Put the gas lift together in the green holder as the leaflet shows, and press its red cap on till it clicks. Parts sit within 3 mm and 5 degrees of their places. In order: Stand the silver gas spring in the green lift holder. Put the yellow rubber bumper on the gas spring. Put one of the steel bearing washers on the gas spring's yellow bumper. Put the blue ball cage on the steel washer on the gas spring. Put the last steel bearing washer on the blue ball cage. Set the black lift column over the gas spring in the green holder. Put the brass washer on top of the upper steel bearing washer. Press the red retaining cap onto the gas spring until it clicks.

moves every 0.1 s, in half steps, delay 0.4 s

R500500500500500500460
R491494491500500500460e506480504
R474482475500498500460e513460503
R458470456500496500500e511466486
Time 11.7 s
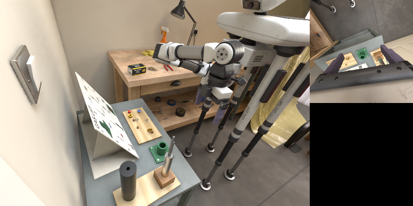C535 R556587361500600500531500405110e513557436

R443462441500494500460
R434462430500492500460
R427466427498490501467
R426474423498490501500e517474449
R425480422499490503500e522466446
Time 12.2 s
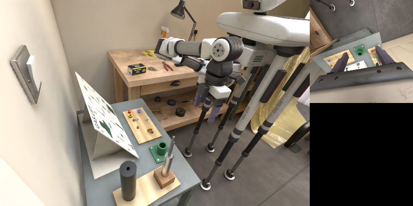C535 R549583354500600500533500406074e515551435

R429486426499490503500e520480441
R435492432498492501500e515496441
R445498445
R460502460499498503500
R477502476
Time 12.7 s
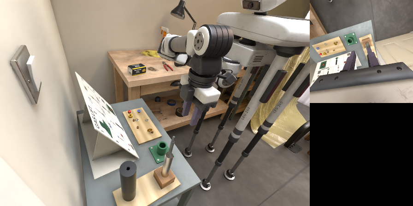C535 R530575335500600500541500409034e518546421

hold
hold
R500500500
hold
hold
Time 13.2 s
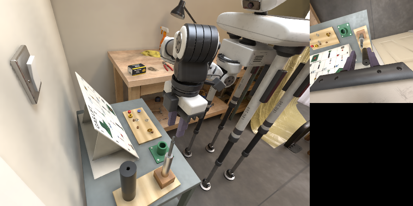C535 R519575324500600500544500410034e522546409

hold
R502520499
R504544500
R503566501
R502576499
R502576499
R500568500
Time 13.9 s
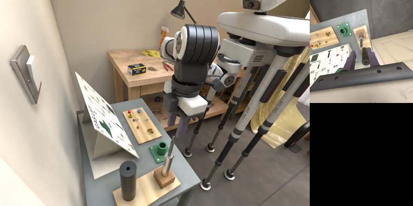C535 R519576323500600500544500410034e521547409

R498552501
R500536500
R500520500
hold
hold
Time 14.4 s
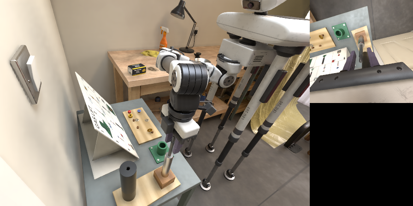C535 R520595323500600500544500410034e517556412

R500498500500498500466
hold
hold
hold
hold
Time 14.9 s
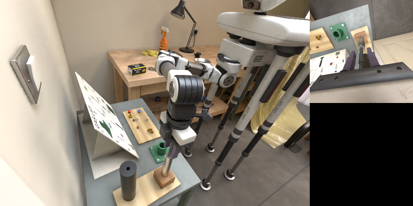C535 R519600324500600500544500410034e516558412

hold
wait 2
R502476499
R503448501
R501418506
R499406516
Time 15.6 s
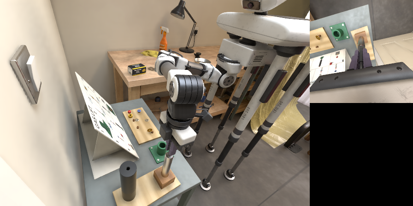C535 R519599324500600500545500411011e516558412

R498424546
R495452579
R493478598
R496494598
R497504587
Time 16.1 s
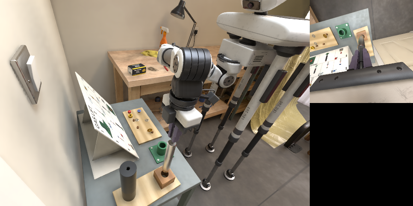C535 R520582328500600500545500411011e519549414

R498510572
R499516552
R498520532
R499514516
hold
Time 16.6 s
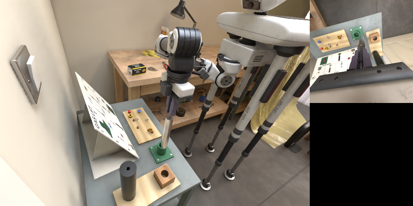C535 R519580349499600500545500411011e516549434

hold
hold
hold
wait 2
R499512498e503492505
R499526498e506484513
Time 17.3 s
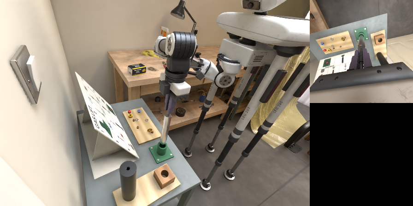C535 R518583356500600500545500411011e515552442

R499528498e505490513
R500522500e500502504
R500512500e498506505
Re499502503
hold
hold
